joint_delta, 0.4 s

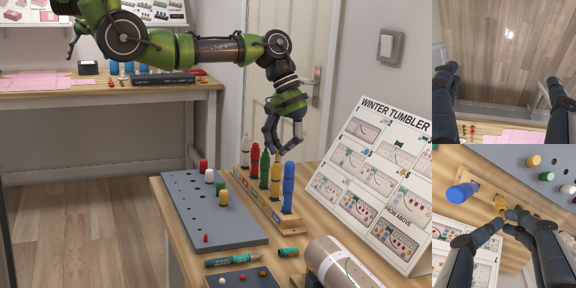R joints 3 17 73 -28 -74 -119, 589 -281 152, -8 11 -99, -49 86 13, 0, tips 0 -8 145, 12 9 146, -12 4 145. L joints 65 32 64 -38 -110 -74, 253 741 238, 0 0 -100, -100 0 0, 126, tips 0 75 145, 12 -74 147, -12 -74 147. Torso joints 841. Base. Camera 72 -1178 519, 34 88 -33, 93 -36 2

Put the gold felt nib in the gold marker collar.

R499502491499506504500t500503499i500494498m500500500 L500500500500500500500 B500500500
